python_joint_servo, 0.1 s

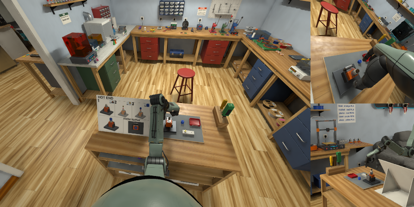R joints 12 27 94 -31 -97 47, 657 -221 162, 0 0 -100, 34 -94 0, 56, tips 19 5 149, 19 107 150, 8 52 90, -13 48 80. Torso joints 723. Base. Camera 110 -14 865, 69 -12 -71, -17 -98 0
arm.servo_j([0.214, 0.463, 1.643, -0.539, -1.702, 0.822])
arm.gripper.move(0.056)
arm.move_thumb(0.019, 0.005, 0.149)
arm.move_index(0.019, 0.107, 0.150)
arm.move_middle(0.008, 0.052, 0.090)
arm.move_ring(-0.013, 0.048, 0.080)
torso.move(0.723)
base.move(0.000, 0.000, 0.000)

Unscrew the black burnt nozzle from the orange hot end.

arm.servo_j([0.214, 0.456, 1.639, -0.538, -1.692, 0.827])
arm.gripper.move(0.042)
arm.move_thumb(0.019, 0.016, 0.149)
arm.move_index(0.019, 0.096, 0.150)
